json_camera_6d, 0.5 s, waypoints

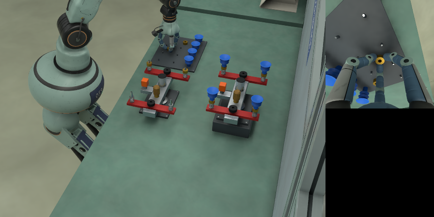R 32 -283 2133, 1 75 67, -20 -65 73, 19, tips 0 -17 147, 16 9 146, -15 9 147. Base. Camera 1230, -1 -75 -66
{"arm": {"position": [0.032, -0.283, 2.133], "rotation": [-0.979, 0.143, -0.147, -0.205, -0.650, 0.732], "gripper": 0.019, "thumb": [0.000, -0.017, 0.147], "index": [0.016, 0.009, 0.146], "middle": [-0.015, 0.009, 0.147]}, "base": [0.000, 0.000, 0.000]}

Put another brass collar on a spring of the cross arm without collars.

{"arm": {"position": [0.030, -0.295, 2.112], "rotation": [-0.979, 0.143, -0.147, -0.205, -0.650, 0.732], "gripper": 0.001, "thumb": [0.000, -0.003, 0.140], "index": [0.000, 0.000, 0.137], "middle": [0.002, -0.001, 0.137]}, "base": [0.000, 0.000, 0.000]}
